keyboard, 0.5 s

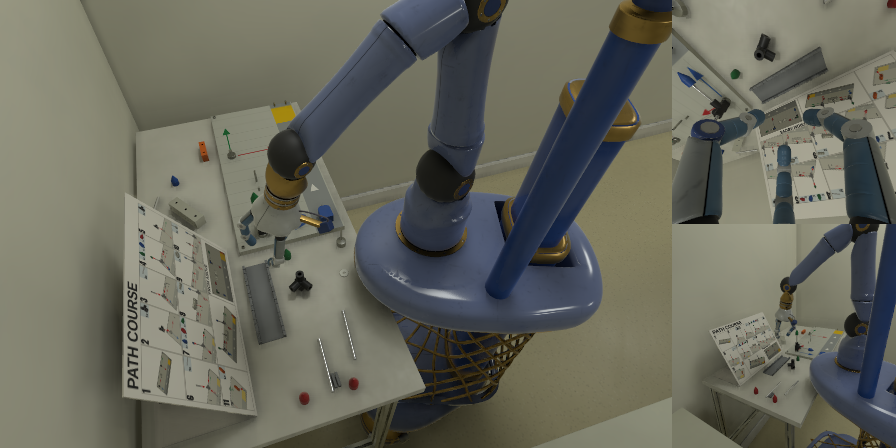R -138 656 496, -27 96 4, -66 -15 -74, 50, tips 0 -33 147, 29 16 146, -28 17 146. Base. Camera 868, -1 77 64, 100 1 0

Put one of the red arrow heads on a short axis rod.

> d33 f2 s52 i18 q48 j3
